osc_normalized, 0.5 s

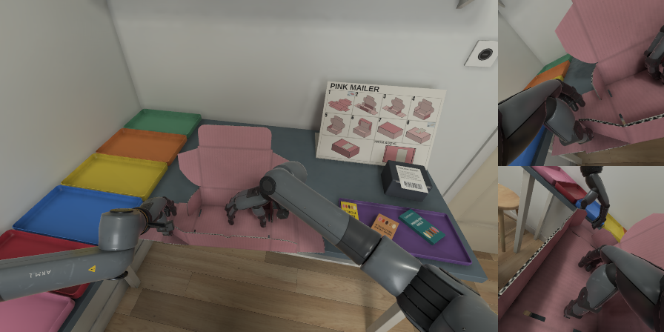R 560 83 798, 1 1 -100, 4 100 1, 80, tips 17 -2 124, 28 93 125, 6 95 124, -17 95 121. L 508 306 817, 19 -12 -98, -95 -29 -14, 46, tips 17 -15 124, 26 -77 124, 6 -78 124, -15 -78 121. Base. Head 9 41. Camera 129 12 1401, 75 11 -66, 15 -99 0

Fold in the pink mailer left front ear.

[0.000, 0.000, 0.000, 0.000, 0.000, 0.000, -0.36, 0.000, 0.000, 0.000, 0.000, 0.000, 0.000, 0.000, 0.000, 0.000, 0.000, 0.000, 0.000, 0.168, -0.110, 0.008, -0.145, -0.086, 0.265, -0.02, 0.002, 0.011, 0.001, 0.000, 0.000, 0.000, 0.000, 0.000, 0.000, 0.000, 0.000, 0.000, 0.000, 0.000, 0.000, 0.000, 0.000]
